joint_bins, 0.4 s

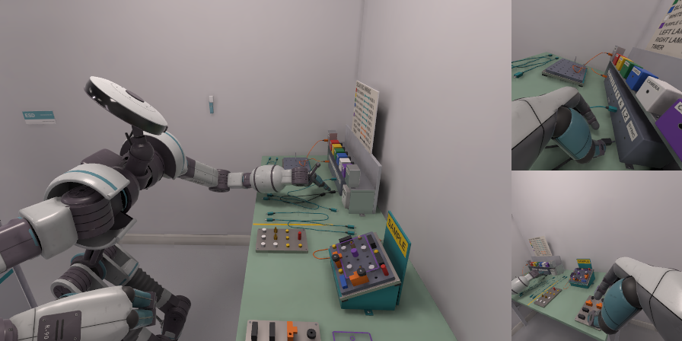R joints 118 118 -68 110 149 -73 -5, 397 -534 407, -6 70 -71, 97 21 13, 13, tips 22 34 153, 23 81 155, 8 54 93. L joints 52 51 -16 97 -2 -86 138, 791 651 45, 74 22 -63, 32 -95 4, 12, tips 21 -35 153, 23 -81 155, 9 -54 93. Torso joints 391. Base. Camera 653 -847 786, -15 91 -40, 99 14 -4

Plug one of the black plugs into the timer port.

128 128 128 128 128 128 128 28 128 128 128 128 128 128 128 128 128 133 122 124 112 123 141 126 27 128 128 128 128 128 128 128 128 128 128 128 128 128
